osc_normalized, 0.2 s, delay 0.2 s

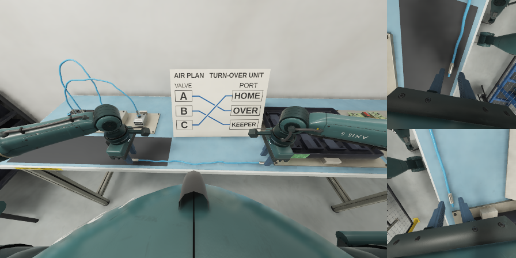R 363 -285 42, 0 -5 -100, 100 -3 0, 32. L 371 248 42, 0 5 -100, -100 1 0, 32. Base. Head 0 48. Camera 108 0 497, 67 0 -74, 0 -100 0

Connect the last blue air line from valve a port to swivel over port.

[0.001, -0.006, -0.061, 0.000, 0.000, 0.000, 0.41, 0.011, -0.005, -0.058, 0.001, 0.003, 0.014, 0.41, 0.000, 0.000, 0.000, 0.000, 0.000]
